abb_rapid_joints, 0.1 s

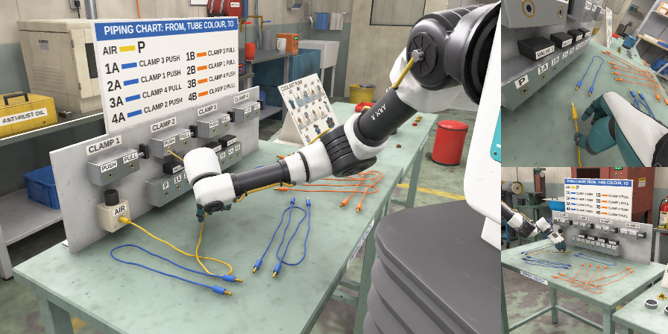R joints -7 47 86 10 -95 140, 284 -636 25, 20 -20 -96, -71 -71 0, 14, tips 15 26 124, 15 67 125, 7 43 74, -10 41 66, -21 39 59. Torso joints 389. Base. Camera 430 251 528, -27 -88 -38, -96 29 1
MoveAbsJ [-7.2,46.7,85.9,10.3,-94.7,139.6], vmax, fine, tool0;
g_MoveTo 14.4;
Set_thumb [15.3,26.0,124.1];
Set_index [15.4,67.3,125.3];
Set_middle [6.7,43.5,74.0];
Set_ring [-9.8,40.6,65.5];
Set_little [-21.3,39.3,59.4];
Set_torso [388.8];
Set_base [0.0,0.0,0.0];

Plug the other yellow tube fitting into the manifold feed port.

MoveAbsJ [-0.8,46.1,80.4,13.2,-99.2,130.5], vmax, fine, tool0;
g_MoveTo 14.0;
Set_thumb [15.4,25.5,124.1];
Set_index [15.3,67.4,125.3];
Set_middle [6.6,43.1,73.6];
Set_ring [-9.8,41.0,64.6];
Set_little [-21.3,38.8,59.8];
